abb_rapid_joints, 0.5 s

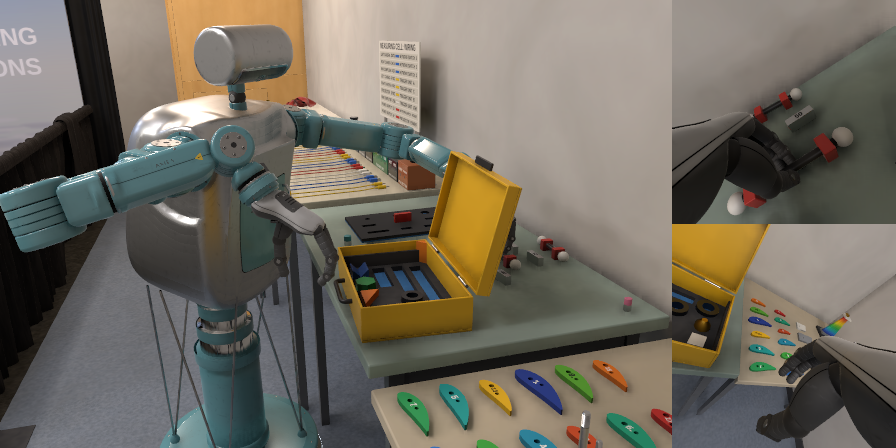R joints 96 90 -68 139 74 -76 51, 427 -336 981, 0 0 -100, 100 0 0, 58, tips 15 10 125, 21 83 125, 4 82 125. L joints 87 41 -84 86 47 -73 94, 650 248 819, 5 -23 -97, -78 -61 10, 6, tips 15 -37 124, 21 -57 125, 5 -58 125. Torso joints 213. Base. Camera 822 -1072 1347, -39 86 -33, 92 40 -5
T_ROB_R: MoveAbsJ [96.3,89.9,-67.8,138.6,74.1,-76.1,50.6], vmax, fine, tool0;
T_ROB_R: g_MoveTo 57.7;
T_ROB_R: Set_thumb [15.2,10.1,124.6];
T_ROB_R: Set_index [21.1,83.0,125.4];
T_ROB_R: Set_middle [4.0,82.5,125.4];
T_ROB_L: MoveAbsJ [86.7,41.0,-84.1,86.3,47.3,-72.6,94.3], vmax, fine, tool0;
T_ROB_L: g_MoveTo 6.2;
T_ROB_L: Set_thumb [15.1,-36.5,123.8];
T_ROB_L: Set_index [21.0,-57.5,125.5];
T_ROB_L: Set_middle [4.7,-57.9,124.9];
Set_torso [213.1];
Set_base [0.0,0.0,0.0];

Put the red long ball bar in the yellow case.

T_ROB_R: g_MoveTo 57.5;
T_ROB_R: Set_thumb [14.7,9.7,124.6];
T_ROB_R: Set_index [21.1,82.5,125.4];
T_ROB_R: Set_middle [4.1,82.7,125.5];
T_ROB_L: MoveAbsJ [88.0,43.4,-82.9,89.0,48.7,-74.6,93.6], vmax, fine, tool0;
T_ROB_L: g_MoveTo 0.0;
T_ROB_L: Set_thumb [17.4,-56.0,116.3];
T_ROB_L: Set_index [20.1,-43.9,120.4];
T_ROB_L: Set_middle [4.9,-51.0,121.9];
Set_base [0.0,-0.3,0.0];
